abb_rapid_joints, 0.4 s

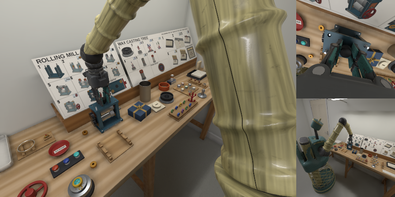R joints 148 4 20 101 -18 -51 7, 731 -81 163, -1 -1 -100, 33 -94 0, 28. Torso joints 553. Base. Head -26 35. Camera 129 -39 568, 73 -35 -58, -44 -90 0
MoveAbsJ [147.7,4.0,19.9,100.9,-17.9,-51.4,7.4], vmax, fine, tool0;
g_MoveTo 27.9;
Set_torso [552.8];
Set_base [0.0,0.0,0.0];
Set_head [-25.8,35.4];

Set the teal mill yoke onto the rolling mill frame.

MoveAbsJ [147.6,3.7,19.8,100.8,-18.0,-51.8,7.5], vmax, fine, tool0;
g_MoveTo 45.4;
Set_head [-25.7,35.4];
